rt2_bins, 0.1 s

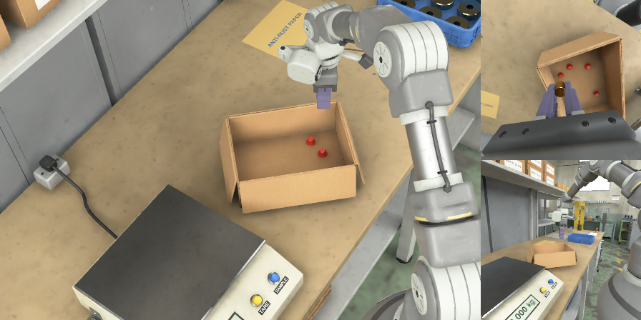R 611 71 164, 1 0 -100, -98 18 -1, 18. Camera -464 341 1389, 61 -4 -79, -16 -98 -7

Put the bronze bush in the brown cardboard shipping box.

0 119 142 126 127 127 136 254
